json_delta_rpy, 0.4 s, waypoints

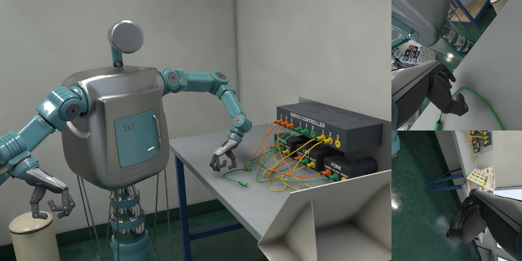R 371 -498 187, 38 -34 -86, 50 86 -12, 12, tips 17 28 107, 18 66 108, 6 44 74. L 283 333 21, 18 -10 -98, 49 87 0, 23, tips 16 -20 106, 16 -74 108, 7 -44 74. Base. Camera 1282 -916 653, -65 71 -26, 75 66 -7

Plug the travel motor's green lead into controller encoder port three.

{"right": {"position": {"x": 0.8, "y": -0.7, "z": -0.3}, "thumb": {"thumb_x": 0.0, "thumb_y": -0.7, "thumb_z": -0.4}, "index": {"index_x": 0.0, "index_y": -0.2, "index_z": 0.0}, "middle": {"middle_x": 0.0, "middle_y": 0.0, "middle_z": 0.1}}, "left": {"position": {"x": 33.4, "y": -11.4, "z": 57.2}, "rotation": {"roll": -2.7, "pitch": -4.7, "yaw": 9.3}, "grip": 0.15, "thumb": {"thumb_x": 1.3, "thumb_y": -5.4, "thumb_z": 0.0}, "index": {"index_x": 1.3, "index_y": 7.0, "index_z": 0.0}, "middle": {"middle_x": 0.0, "middle_y": -0.2, "middle_z": -0.6}}, "base": {"forward": -0.2, "left": 0.1, "turn_left": 0.0}}
